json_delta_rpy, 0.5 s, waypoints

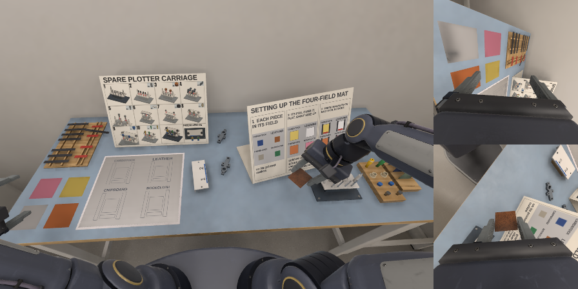R 335 -284 159, 13 27 -96, 67 69 28, 50. L 325 573 130, 82 0 -57, 57 0 82, 110. Base. Head -3 50. Camera 48 -4 665, 64 -3 -77, -5 -100 0

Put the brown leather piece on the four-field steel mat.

{"right": {"position": {"x": 29.8, "y": 201.1, "z": -33.1}, "rotation": {"roll": 11.2, "pitch": 13.8, "yaw": -14.2}, "grip": 0.44}, "left": {"position": {"x": 0.2, "y": 0.3, "z": -0.3}}, "base": {"forward": 0.1, "left": 0.0, "turn_left": 0.0}}
